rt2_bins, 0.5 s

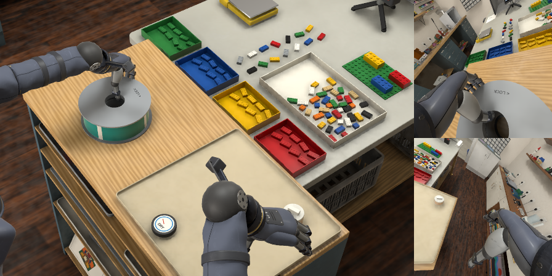R 596 5 1167, 0 0 -100, 100 0 0, 96, tips 15 -12 123, 21 106 124, 4 106 125, -13 107 122, -28 104 102. L 474 758 931, 10 -1 -100, -63 -78 -5, 66, tips 15 -6 124, 21 -87 126, 3 -88 125, -13 -84 121, -28 -85 109. Camera 250 -602 2218, 22 63 -74, 95 -30 3

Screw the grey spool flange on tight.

0 128 128 128 128 128 128 0 128 128 128 128 128 128 128 128 128 128 128 128 128 128 128 141 116 128 129 127 58 118 128 128 128 128 128 128 128 128 128 128 128 128 128 128 128
